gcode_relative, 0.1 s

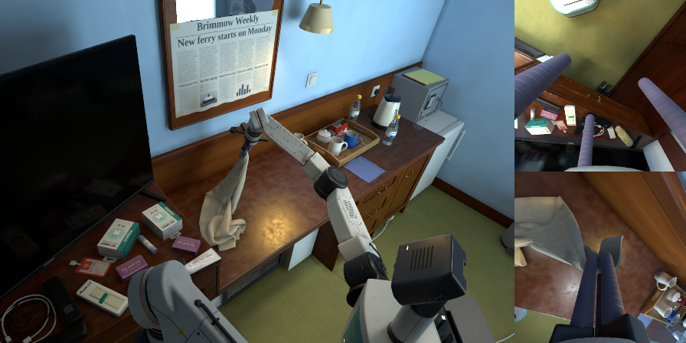R 522 -886 276, 22 -33 -92, 63 -67 39, 10. L 574 147 481, 0 0 -100, 0 100 0, 116. Camera 453 425 1205, 0 -78 -62, -99 -7 9

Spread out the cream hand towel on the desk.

T1 G91 G1 X-12.0 Y-4.3 Z19.8 A-1.1 B-0.4 C0.2 S5.3
